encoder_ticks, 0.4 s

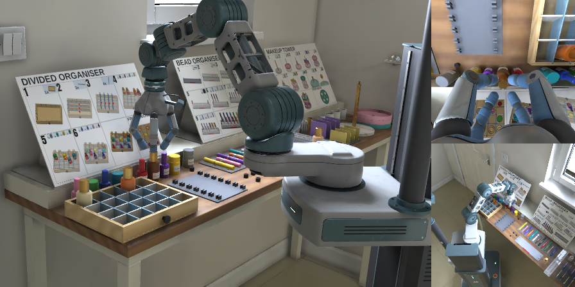R joints -4 59 35 88 0 58 -54, 479 -347 113, 0 0 -100, 100 -1 0, 35, tips 0 -28 157, 27 0 157, 0 27 157, -27 0 157. Torso joints 589. Base. Camera 512 1222 589, -13 -95 -29, -99 12 5
2003,2717,2441,3046,2047,2707,1435,35,0,-28,157,27,0,157,0,27,157,-27,0,157,589,0,0,2048

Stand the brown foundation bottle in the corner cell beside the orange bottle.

2002,2718,2472,3059,2047,2662,1434,37,0,-28,157,28,0,157,0,27,157,-28,0,157,589,0,0,2048
